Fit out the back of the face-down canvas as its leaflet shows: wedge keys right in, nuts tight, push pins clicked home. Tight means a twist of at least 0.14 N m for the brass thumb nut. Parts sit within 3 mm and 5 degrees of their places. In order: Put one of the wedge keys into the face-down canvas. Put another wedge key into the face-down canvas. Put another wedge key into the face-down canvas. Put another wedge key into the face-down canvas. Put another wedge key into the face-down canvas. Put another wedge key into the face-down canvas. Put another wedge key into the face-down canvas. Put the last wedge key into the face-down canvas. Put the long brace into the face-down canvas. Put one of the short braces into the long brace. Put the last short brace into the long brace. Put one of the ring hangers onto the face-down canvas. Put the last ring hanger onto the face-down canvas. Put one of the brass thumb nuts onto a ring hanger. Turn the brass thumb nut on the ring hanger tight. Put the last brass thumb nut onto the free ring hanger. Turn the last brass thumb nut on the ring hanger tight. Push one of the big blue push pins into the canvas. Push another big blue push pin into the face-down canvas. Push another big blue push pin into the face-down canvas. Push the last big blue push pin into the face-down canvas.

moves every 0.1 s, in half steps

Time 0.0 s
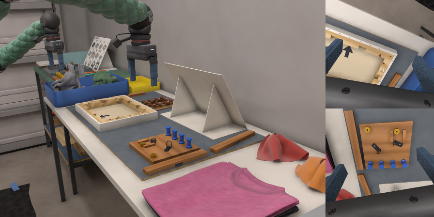C518 R481561515500600500435500576110e430480402 L367565630500600500435500576110e264563679

R497500499 L497500499
R497496499 L497496499
R498484501e503484509 L498486501e502486499
R496468501e503466509 L496470501e502470499
R496454499e503454509 L496456499e502458499
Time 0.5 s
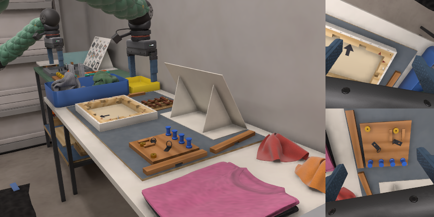C518 R481557515500600500435500576110e430477402 L367560630500600500435500576110e265560679

R496446499e501452508 L496448499e506454500
R497450499e503456509 L497452499e506456500
R498456501e503456509 L498456501e504458499
R498460501e505456509 L498460501e502460499
R497456499e503454509 L497456499e502458499
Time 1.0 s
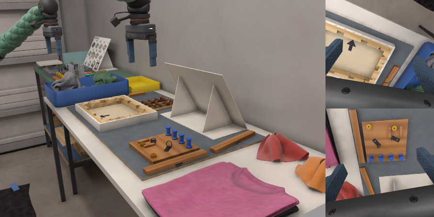C518 R481545515500600500435500576110e430465402 L367548630500600500435500576110e265548679

R497456499e503456509 L497458499e502458499
R496458499e503456509 L497458499e502458499
R496462499e505458509 L496462501e502462499
R497468499e508460510 L496470501e500464500
R498482501e506474511 L497484499e500478500
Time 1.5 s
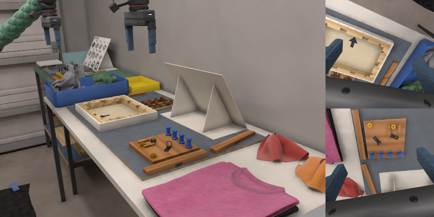C518 R481534515500600500435500576110e430454402 L367537630500600500435500576110e265537679

L497496499
hold
hold
hold
hold
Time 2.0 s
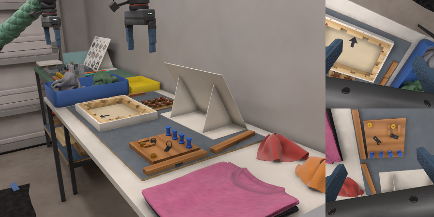C518 R481534515500600500435500576110e430453402 L367537630500600500435500576110e264536679

B501498500
B505494500
B510488500
B515482500
B520476500
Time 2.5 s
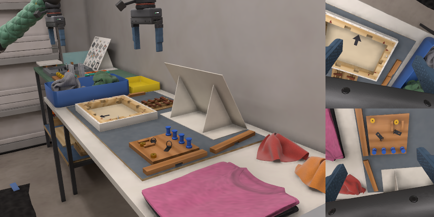C518 R488534514500600500435500576110e436453402 L375537629500600500435500576110e271536677

B524471500
B528467500
R499502496 B530464501
B532461500
B534460500
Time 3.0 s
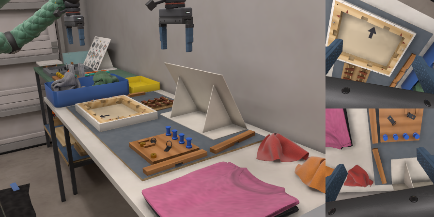C518 R510534511500600500435500576110e459453398 L396537625500600500435500576110e293536674

B535459500
B534459500
B533460500
B531462500
B528467500
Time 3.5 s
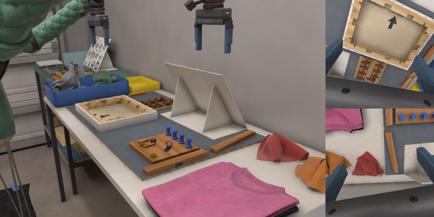C518 R541536505499600500435500576110e486453393 L428538620499600500435499576110e320536669

B525471500
B520475500
B515481500
B510488501
B505494500
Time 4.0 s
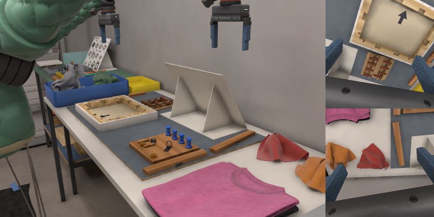C518 R551533504500600500435500576110e499451389 L438537618500600500434500575110e330535667

hold
hold
hold
hold
hold
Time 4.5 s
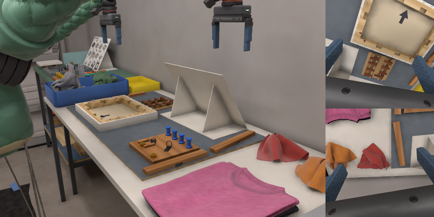C518 R553534503500600500435500576110e501452390 L439537618500600500435500576110e334536667

hold
hold
R494498500 L517490505497484503500e535468498
L546482509494466506500e548430498
Re512502517 L568480512488446508500e553402494
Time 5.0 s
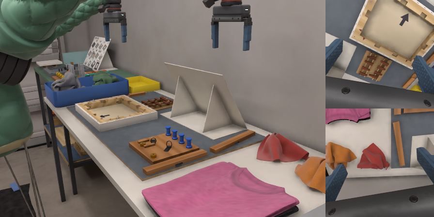C518 R552534504500600500435500576110e501452390 L445535619496600497423499564110e336528667

L579484514484430510500e550388491
L583490517479418507500e552404486
L587490518478414504500e556442484
L589492517479418501500
L593494518478418497500
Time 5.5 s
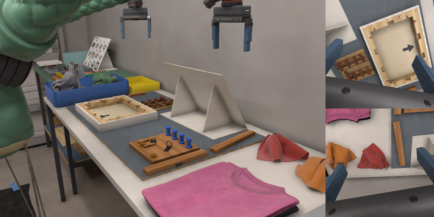C518 R552534504500600500435500576110e500452390 L469532623501597476400499495110e346509665

L598498518479420495500
L598500520480422492500
L602498519481422488500e563526486
L602496523482420485500
L600496524484420485500
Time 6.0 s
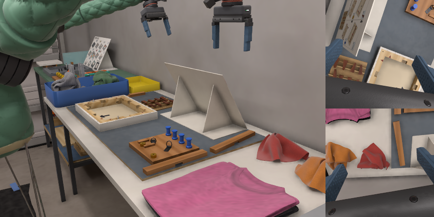C518 R553534504500600500435500576110e500452390 L497531629529591469428499430110e356512662

L599496528487422481500
L601496527491422480500
L598494531493422479500
L581494524495434480500
L560496519498450484500
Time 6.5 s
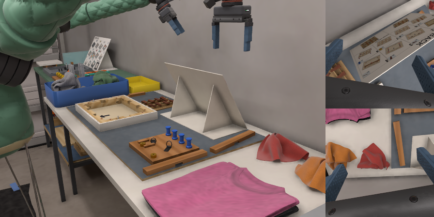C518 R553534503500600500435500576110e500452390 L521530636556582491485500401110e365511659

L529498511500474489500
L508500504501490496500
hold
hold
hold
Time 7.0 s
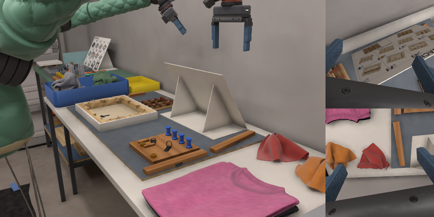C518 R552534504500600500435500576110e500451390 L524529637559581496493500400110e366510659

hold
hold
L496502499
hold
hold
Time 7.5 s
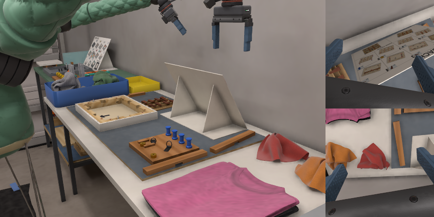C518 R553534503500600500435500576110e500452390 L524530637559581496493500400110e366510659

hold
hold
L482488526499488503460
L464478553498472507460
L443480584498450513460e499460496
L429496604497432520460e498456494
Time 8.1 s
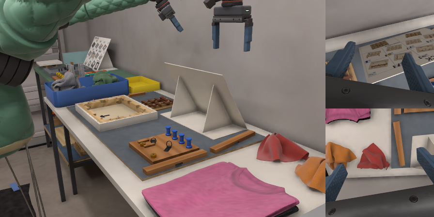C518 R553534504500600500435500576110e500451390 L519527644556583503507499400075e362505660

L426524607495424521465
L434556594492424520500
L451582566490428519500
L466598542487430517500
L480606520488436513500
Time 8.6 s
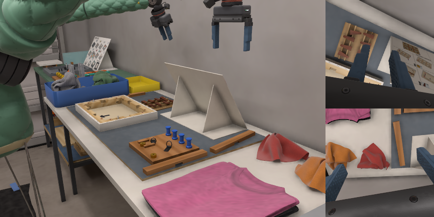C518 R553534503500600500435500576110e500452390 L503542668526593526573499431032e360504660

L484606510489442510500
L486606503486446509500e555542482
L486604503486448507500
L488604502487448505500
L490608501486448503500
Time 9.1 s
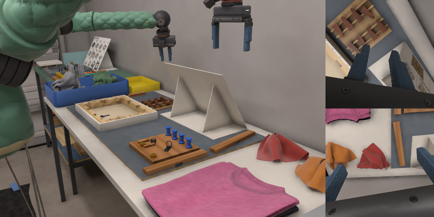C518 R553534504500600500435500576110e500452390 L501567670508597524596499471032e368514659

L490610501484448502500
L491606503485448501500
L492608501485446499500
L494606500486448497500
L492602503486448497500
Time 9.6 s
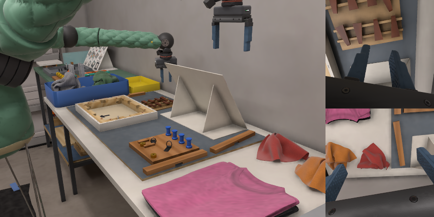C518 R553534504500600500435500576110e500452390 L499599670498600510597500524032e372531657

L494600502485450495500
L496588501489456493500
L496568499492466494500
L496538499495482498500
L498512501499494498500
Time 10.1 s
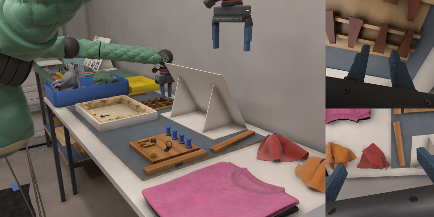C518 R553534504500600500435500576110e500452390 L498618671500600500583500556032e372543656

hold
hold
L496500499
hold
L496506501
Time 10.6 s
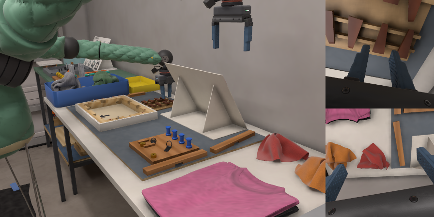C518 R553534504500600500435500576110e500452390 L498619671500600500583500556032e372543656

L495520504e534512483
L493530505500498500500e530516483
L494532502e530516483
L496526501e532520482
L496514501
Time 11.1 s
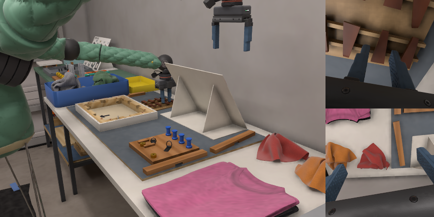C518 R553534504500600500435500576110e500452390 L498625672500600500582500557032e372545655

L496508499
hold
hold
L498500501500500500468
hold
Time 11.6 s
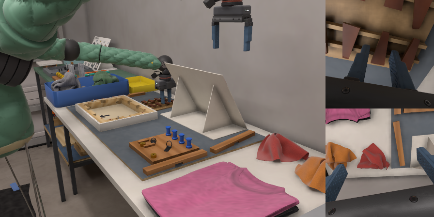C518 R553534504500600500435500576110e500452390 L498626672500600500582500557032e372546655

hold
hold
hold
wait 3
L497492499
L491484499
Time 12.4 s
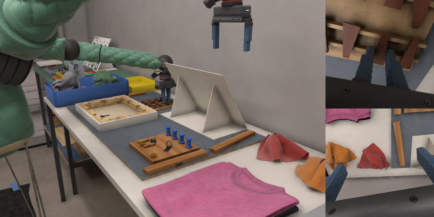C518 R553534504500600500435500576110e500452390 L498625671500600500582500557019e372545655

L466470495
L435462491
L407462489498502501500
L390470484498504501500
L379482482
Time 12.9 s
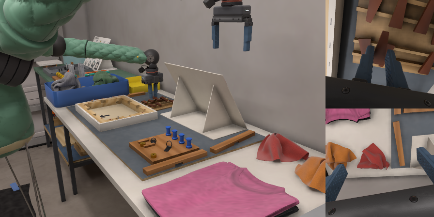C518 R552534504500600500435500576110e500451390 L477616668500600501583499556019e353541663

L378492480498502501500
L381500481498502501500
L381504481498502501500e413492512
L376504481
L378500480498502501500
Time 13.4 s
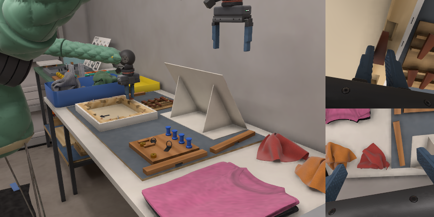C518 R553534503500600500435500576110e500452390 L449615663501600500584499555019e322538667

L376502481
L379504482500504500500
L377504482
L381504481e411488487
L384506480499502503500
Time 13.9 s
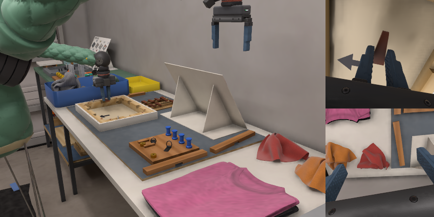C518 R552534504500600500435500576110e500452390 L414616658501600501585499553019e292536665

L390508482
L412512487498502501500
L437516491
L466512495
hold
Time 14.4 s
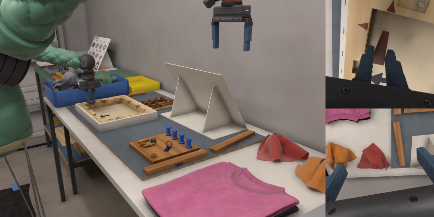C518 R552534503500600500435500576110e501452390 L398618655500600500586500552019e273535660

hold
hold
L499512503
L499524503
L499534503
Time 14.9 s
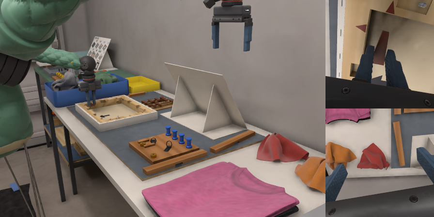C518 R552534504500600500435500576110e501452390 L398621655500600500586500552019e274535660

L497536503
L495530504502500499500
L492522507
L490514512
L489508517
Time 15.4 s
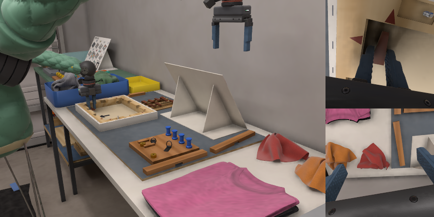C518 R553534504500600500435500576110e501452390 L397627657500600500586500552019e274537660

L487504522
L482502526e505494502
L482502526
L483502523
L486502520
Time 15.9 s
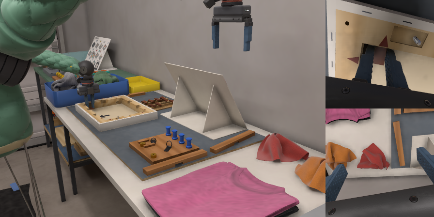C518 R552534503500600500435500576110e501452390 L394627663500600500586500551019e271536659

L489502517
hold
hold
L498500501
hold
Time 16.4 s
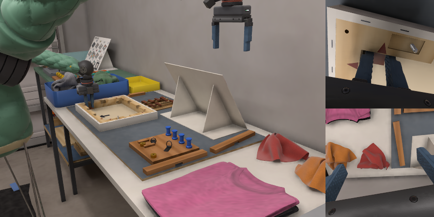C518 R553534504500600500435500576110e501452390 L392627665500600500586500552019e270536659

L498500501500500500515
L498502501500500500507
hold
hold
hold
hold
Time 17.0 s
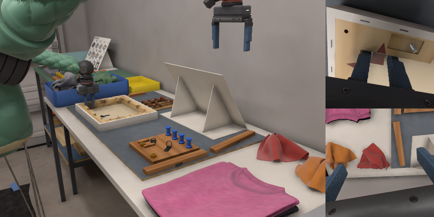C518 R553534504500600500435500576110e501452390 L393627665500600500586500552026e270536659

L496472501
L505444502500500500506
L544442510
L589464517500498500500e597500533
L616482522
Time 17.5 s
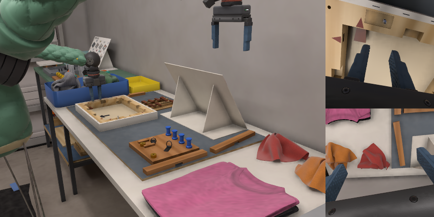C518 R552534503500600500435500576110e501452390 L405616668500600500585500552032e278534662

L624492526500498500500
L625498523500496500500
L619498525
L621498525501498497500e643510513
L624500526501498497500e644510506
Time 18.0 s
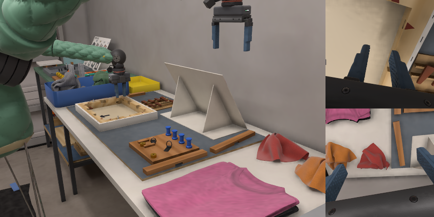C518 R552534504500600500435500576110e501452390 L439615674500600500584500554032e309537667

L626502525e652512499
L623504524500498500500e647514490
L621506525501496497500
L612510523
L585516518502498499500
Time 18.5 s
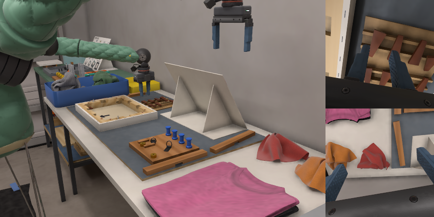C518 R553534504500600500435500576110e500452390 L471617681500600500583500556032e342540665

L560516513
L528512507
hold
L496502501
L496502501
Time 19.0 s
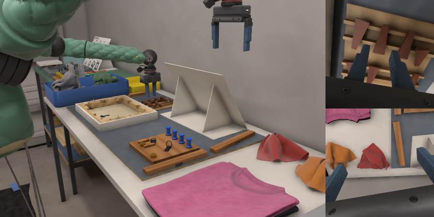C518 R552534503500600500435500576110e500451390 L477619682500600500583500556032e352541663

L498504501
L499516503
L499528503500498500500
L497534503
L496530501
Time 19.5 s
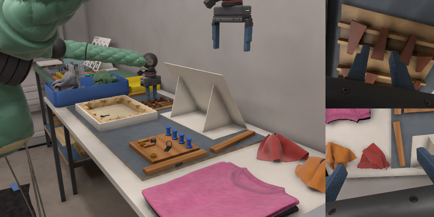C518 R553534503500600500435500576110e500452390 L477624682500600500582500557032e353543662

L496522499
L497512499
L498506501
hold
hold
L497500499499500498468
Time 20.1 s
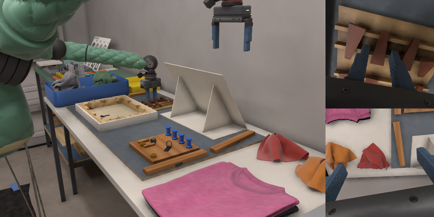C518 R553534504500600500435500576110e500452390 L477627682500600500582500557032e353545662

hold
hold
hold
hold
hold
L496492501
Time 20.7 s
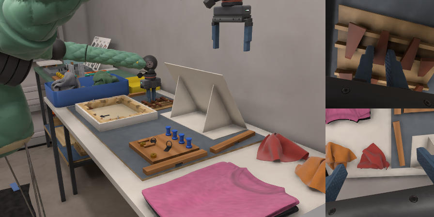C518 R553534504500600500435500576110e500452390 L477626682500600500582500557020e352545662

L492482501
L464464496500502500500
L431454491
L394458489500504500500e422476519
L372474486498506501500e404480517
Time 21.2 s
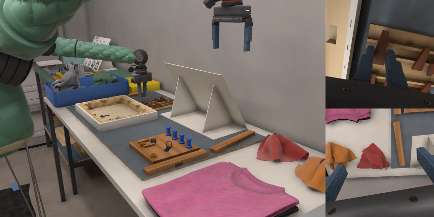C518 R552534504500600500435500576110e500452390 L461617680500600501583499555020e338540666

L363492485498506501500
L371504485498506501500
L395514487498504501500
L426518490498502501500
L460514495
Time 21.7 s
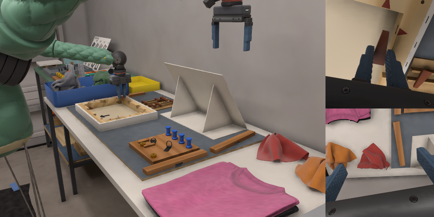C518 R553534503500600500435500576110e500452390 L435619677501600500585500552020e310538667

hold
hold
hold
hold
hold
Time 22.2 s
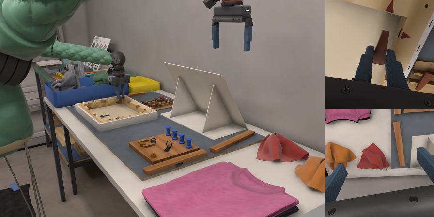C518 R553534504500600500435500576110e501452390 L434619677500600500585500552020e309538667

L496500499
L496500501
hold
hold
hold
L496512499500502500500
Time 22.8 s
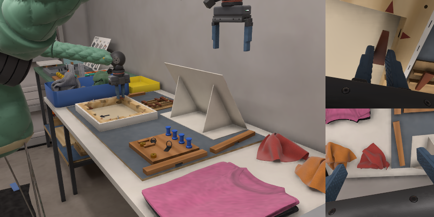C518 R553534504500600500435500576110e501452390 L434619677500600500585500552020e309538667

L496526499
L496534499
L496536501
L495530504
L494522506
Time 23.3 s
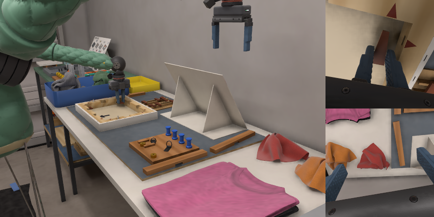C518 R553534504500600500435500576110e501452390 L434626678500600499586500551020e309541667

L491514512
L488508515
L484504521e513496502
L482502526
L482500528
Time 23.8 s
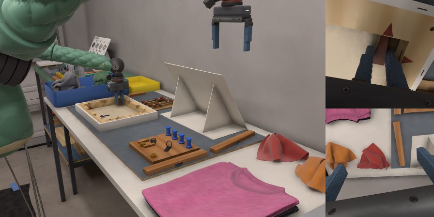C518 R553534504500600500435500576110e500452390 L431628682500600500586500551020e308541667

L483500525
L486502520
L488502515
hold
hold
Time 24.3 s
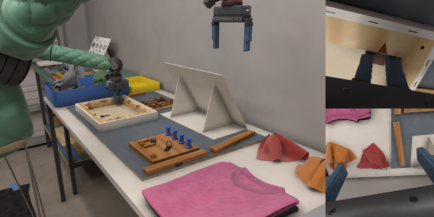C518 R553534503500600500435500576110e500452390 L428628686500600499586500551020e306541667

hold
L496502501502500499514
L496502501502500499506
hold
hold
hold
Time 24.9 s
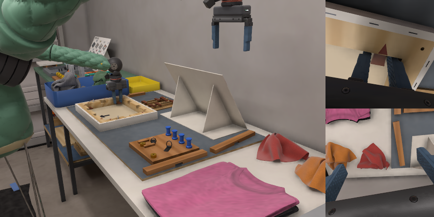C518 R552534504500600500435500576110e501452390 L428628687500600500586500552026e305541667

L498500501
hold
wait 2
L497470499
L504440499500500500507
L538436493500504500500
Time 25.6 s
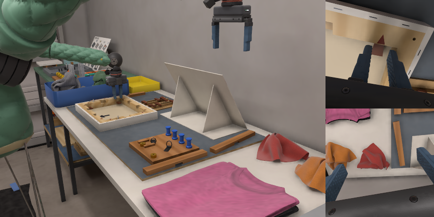C518 R552534503500600500435500576110e500452390 L430620687501600500586499551029e305538667

L576460486498508501500
L603480480500510500500
L610492480500508500500e629504498
L607502479500510500500
L598506482500510500500
